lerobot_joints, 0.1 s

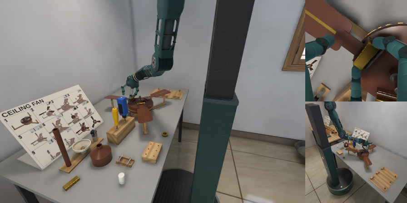R joints 47 9 67 62 -48 99, 456 -244 859, 35 0 -94, -94 -3 -35, 70, tips 0 -49 153, 35 20 153, -35 20 153. Torso joints 842. Base. Camera -65 596 1249, 34 -85 -41, -93 -36 -3
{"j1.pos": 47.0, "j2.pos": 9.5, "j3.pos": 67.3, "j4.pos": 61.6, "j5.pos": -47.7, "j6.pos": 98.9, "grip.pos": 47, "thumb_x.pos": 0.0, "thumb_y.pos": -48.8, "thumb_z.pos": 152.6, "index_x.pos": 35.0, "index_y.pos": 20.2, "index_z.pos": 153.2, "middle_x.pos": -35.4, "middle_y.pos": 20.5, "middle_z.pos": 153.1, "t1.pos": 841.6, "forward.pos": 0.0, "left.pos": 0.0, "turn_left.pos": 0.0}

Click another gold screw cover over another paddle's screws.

{"j1.pos": 47.2, "j2.pos": 9.7, "j3.pos": 66.3, "j4.pos": 62.2, "j5.pos": -47.4, "j6.pos": 97.8, "grip.pos": 37, "thumb_x.pos": 0.0, "thumb_y.pos": -49.5, "thumb_z.pos": 152.6, "index_x.pos": 28.8, "index_y.pos": 17.6, "index_z.pos": 152.1, "middle_x.pos": -28.0, "middle_y.pos": 17.5, "middle_z.pos": 151.9, "t1.pos": 841.5, "forward.pos": 0.0, "left.pos": 0.0, "turn_left.pos": 0.0}
